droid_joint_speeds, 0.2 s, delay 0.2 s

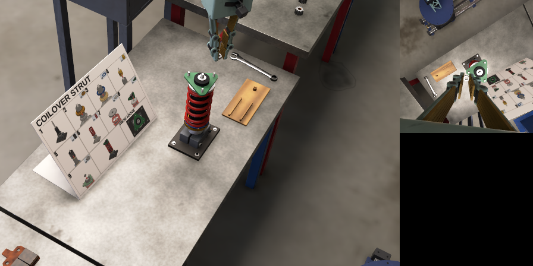R joints 1 39 82 -1 60 -142, 897 -26 380, -1 -1 -100, 63 78 -1, 16. Torso joints 155. Camera 431 1146 1520, 25 -59 -77, -87 -48 9

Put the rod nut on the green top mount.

[-0.05, 0.11, -0.04, 0.04, -0.06, -0.73, 1.00, 0.000]
